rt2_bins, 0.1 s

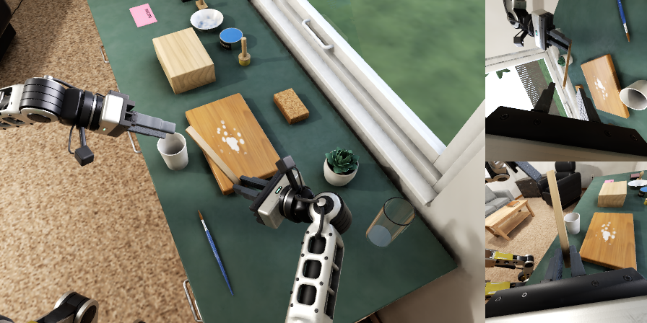R 487 -316 176, 23 87 -44, 96 -26 0, 15. L 492 -155 288, 39 -75 -54, 16 63 -76, 42. Camera 154 -461 829, 50 21 -84, 35 -94 -3

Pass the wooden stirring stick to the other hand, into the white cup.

0 128 128 128 128 128 128 255 128 129 128 126 128 128 158
